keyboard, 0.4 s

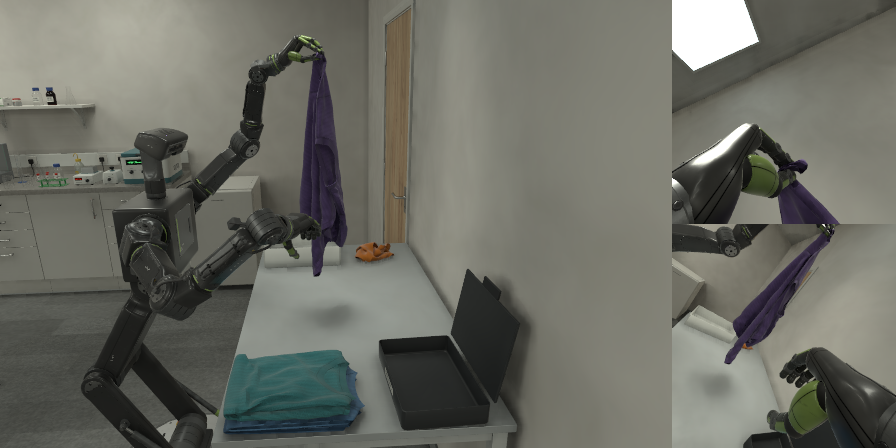R -102 408 1131, 20 85 49, 32 -53 78, 48, tips 15 15 124, 21 79 125, 4 79 125, -13 79 121, -28 81 109. L -54 -86 1559, 93 26 -25, -25 97 6, 0, tips 16 -37 125, 22 -52 126, 9 -51 126, -13 -47 122, -27 -49 110. Base. Camera 852, -1 30 95, 100 2 0

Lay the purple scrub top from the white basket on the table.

R> a2 f11 w8 i4 e5 j3 z41 thumb 0 -20 0 index 0 20 0 middle 0 20 0 ring 0 20 0 little 0 19 -4
